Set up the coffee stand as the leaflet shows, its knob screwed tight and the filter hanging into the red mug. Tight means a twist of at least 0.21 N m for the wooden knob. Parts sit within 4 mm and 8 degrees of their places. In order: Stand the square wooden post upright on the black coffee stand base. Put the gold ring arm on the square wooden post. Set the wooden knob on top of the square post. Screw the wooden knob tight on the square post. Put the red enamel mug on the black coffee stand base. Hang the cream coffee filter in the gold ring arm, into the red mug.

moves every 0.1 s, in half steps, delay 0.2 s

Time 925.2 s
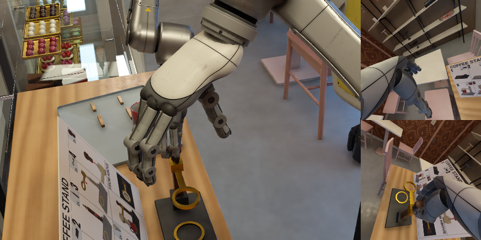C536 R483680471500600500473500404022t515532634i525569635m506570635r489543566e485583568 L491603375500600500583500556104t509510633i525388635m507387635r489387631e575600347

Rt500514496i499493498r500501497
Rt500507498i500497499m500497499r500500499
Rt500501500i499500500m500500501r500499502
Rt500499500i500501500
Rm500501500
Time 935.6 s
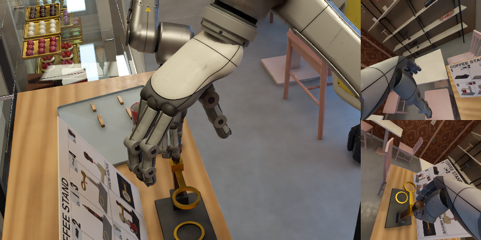C536 R483680471500600500473500404024t515530634i526569635m507569636r489544571e485583568 L491603374500600500583500556104t509510633i525388635m507387635r489387631e575600347

Rt501518494i499491497m500490496r500500497
Rt501509498i500495499m500495498r500500499
Rt500499500i501500500m500501500r500500501
Ri500501500r500500502
Rt500499500i499501500m500501500
Ri499501500m500501500
Rt500499500i500502500m500501500
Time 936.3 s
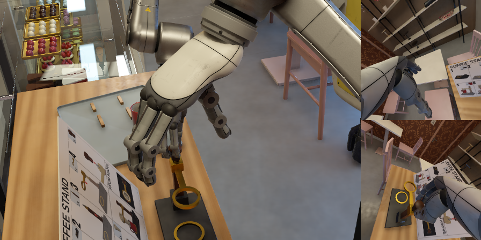C536 R483680471500600500473500404026t515528634i525570635m506570635r489544569e485583568 L491603374500600500583500556104t509510633i525388635m507387635r489387631e575600347

Rt499496500i500506500m500506500
Rt499495500i500506500m500506500r500500501
Rt499497500r500500502
hold
hold
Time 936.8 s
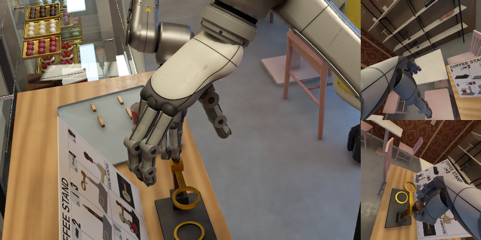C536 R483680471500600500473500404036t514524634i525576635m506576635r489544570e485583568 L491603374500600500583500556104t509510633i525388635m507387635r489387631e575600347

Rr500500501
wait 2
Rt501504500i500497500m501496500
Rt501505500i500496500m501495500
Ri500496500m500495500
Rt501504500i500496500m500495500
Ri500496500
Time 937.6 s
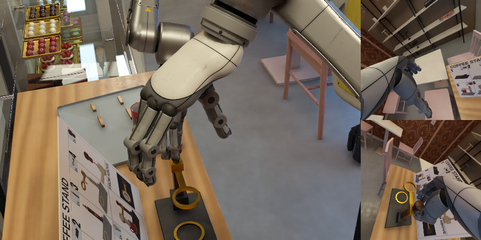C536 R483680471500600500473500404031t515527634i525574635m507574636r489544571e485583568 L491603374500600500583500556104t509510633i525388635m507387635r489387631e575600347

Ri500499500m500498499
Rt501511497i499496499m500495497r500500497
Rt502519494i499493497m499491496
Rt502519494r500500497
Rt502520494i499491497m499489496r500500497
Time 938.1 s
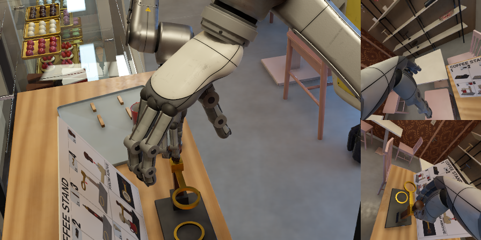C536 R483680471500600500473500404023t515530634i525570635m507570635r489544570e485583568 L491603375500600500583500556104t509510633i525388635m507387635r489387631e575600347

Rt501515496i499493498m500492497r500500497
Rt501515496r500500497
Rt501515496r500500497
Rt500508498i500497499m500496499r500500499
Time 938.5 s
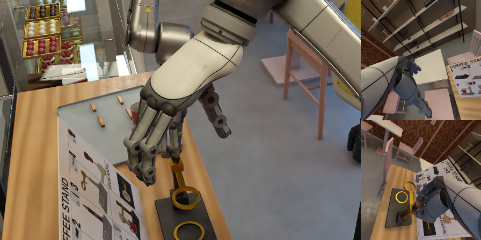C536 R483680471500600500473500404022t515531634i525569634m506569635r489544566e485583568 L491603375500600500583500556104t509510633i525388635m507387635r489387631e575600347

Rt500501500i500499500m499500500r500500502
Rt500499500i500501500
Rm500501500
Ri500501500
Rt500500499i500502500m500502500
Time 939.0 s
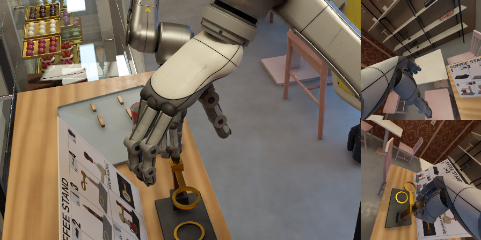C536 R483680471500600500473500404026t515529634i526570634m506570635r489544567e485583568 L491603374500600500583500556104t509510633i525388635m507387635r489387631e575600347

Rt500497499i500504500m500504499
Ri500503500
Ri500501500m500502500
Rt500498501i500501501m500502501r500500502
Ri500502501m501502501r500500503
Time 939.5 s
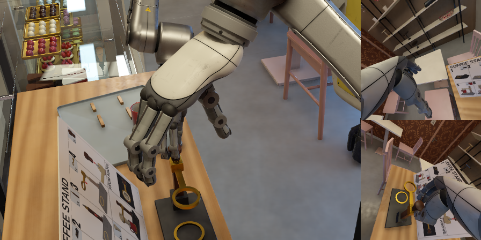C536 R483680471500600500473500404032t515526633i526574635m506575635r489544567e485583568 L491603374500600500583500556104t509510633i525388635m507387635r489387631e575600347

Rr500500504
hold
Ri500501500m500501500
Rt501503500i500496500m500496500
Rt501505500i500495500m500495500
Ri500495500m500495500
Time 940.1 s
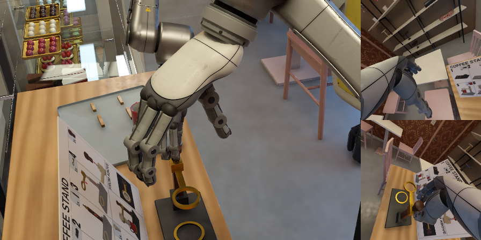C536 R483680471500600500473500404035t514525634i526576635m507576635r489544571e485583568 L491603374500600500583500556104t509510633i525388635m507387635r489387631e575600347

Rt501504500i500496500m500496500
Rt500499500i500499500m500499500
Rt500508498i499496499m500496498r500500499
Rt501517495i499492497m499492496r500500497
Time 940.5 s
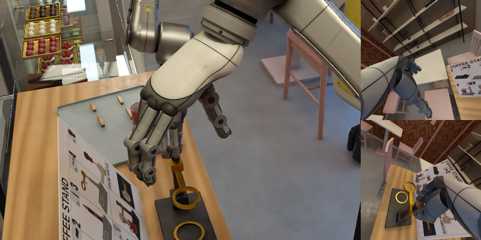C536 R483680471500600500473500404025t515529634i526570635m507570635r489544571e485583568 L491603375500600500583500556104t509510633i525388635m507387635r489387631e575600347

Rt502523493i498489497m499490496
Rt502522493i499490497r500500497
Rt502522493i498489497m500490497r500500497
Rt502522493r500500497
Rt501521494r500500497
Rt501520494i499490497m500491497r500501497
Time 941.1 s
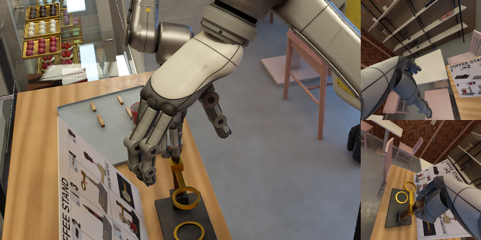C536 R483680471500600500473500404021t515531633i525569635m506569635r489544566e485583568 L491603375500600500583500556104t509510633i525388635m507387635r489387631e575600347

Rt500510498i499495499m500496499r500500499
Rt500500499i499500500m500500499r500500502
Rt500499500i500501500m500501500
hold
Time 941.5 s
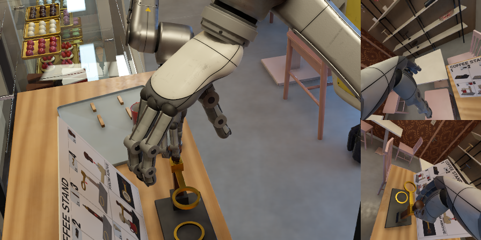C536 R483680471500600500473500404023t515530634i525569635m506569635r489544564e485583568 L491603375500600500583500556104t509510633i525388635m507387635r489387631e575600347

Ri500501500m500501500
Rt500500499i500501500m500501500
Rt499496500i500505500m500506500
Rt499495500i500506500m500506500r500499503
Rr500499504
Rt500499500r500500504
